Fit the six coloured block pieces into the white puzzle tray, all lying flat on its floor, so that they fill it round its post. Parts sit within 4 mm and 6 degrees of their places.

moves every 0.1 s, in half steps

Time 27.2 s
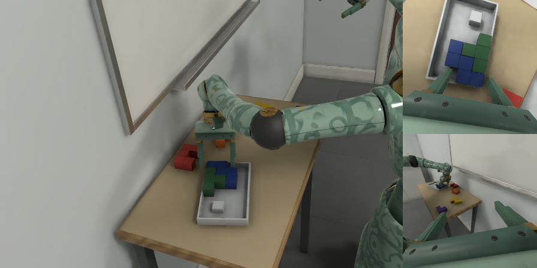C537 R595647618414528459452474584110e686680611 L487704486495591458401501513080e521643445

hold
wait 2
L500484500
L501468502
L514456510502502499500
L531452521503508498500
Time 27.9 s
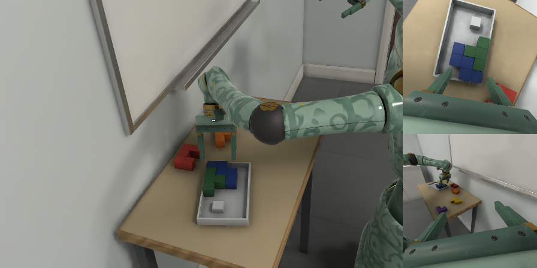C537 R595647618414528459452474584110e686680611 L489697488495591459401501514080e521640444

L545460532505518497500
L554476541507528493500
L553488539507534493500
L548494535507534493500
L547496534508534494500e499514503
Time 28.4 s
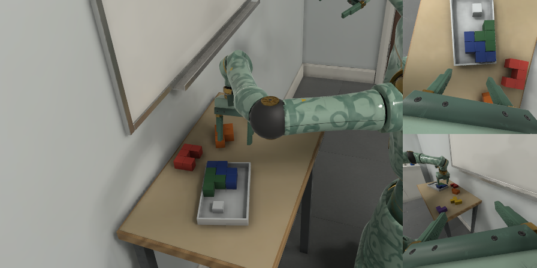C537 R595647618414528459452474584110e686680611 L503692498489594467409504542080e521636445

L547496534508534494500e499516503
L547496534507536496500e500514507
L545496535507536496500
L545496535505536497500
L547498534506534498500
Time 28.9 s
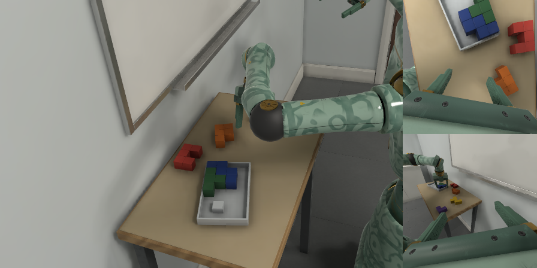C537 R595647618414528459452474584110e686680611 L515691508483596478429504570080e521640447

L547498534506534498500
L545498532504536499500
L547500534503536501500
L545500535504534502500
L547498534504536502500e503520527
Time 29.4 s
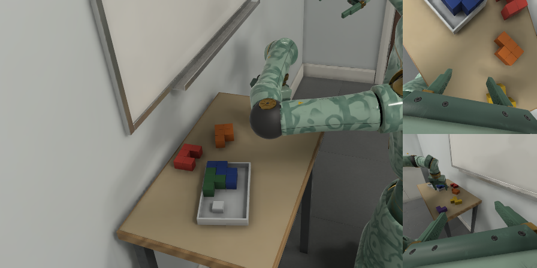C537 R595647618414528459452474584110e686680611 L528691517476597489456500590080e522643453

L545500532504536502500
L547502534502536503500
L547500534501534504500
L547502534502536506500
L547502534502536506500
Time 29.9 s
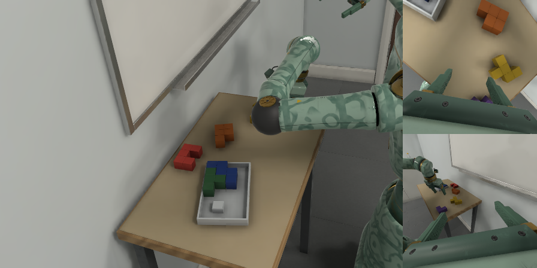C537 R595647618414528459452474584110e686680611 L540692527470595499490497599080e523647462

L547502534502536506500e513522537
L544502533500534507500e514522539
L547502534501534509500e516518542
L547504534499534510500e518516541
L547504534498532508500
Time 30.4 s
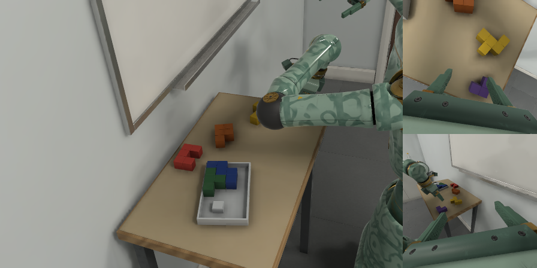C537 R595647618414529459452474584110e686680611 L553693537465593510523498597080e527651474

L549504537498530508500e519502547
L548508535500522507500e519492547
L543510532501512504500e519492543
L532512522501506502500e517504529
L521512513e511512517
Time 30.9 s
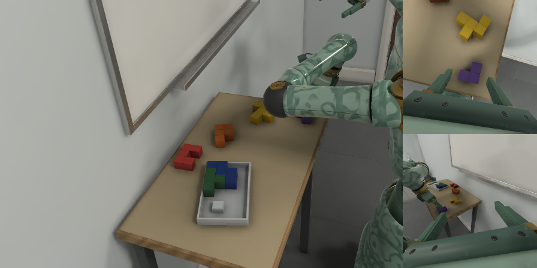C537 R595647618413528459452474584110e686680611 L563695545462591515537500593080e533651485

hold
L503502501
hold
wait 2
L499510498
L496522498500502500500
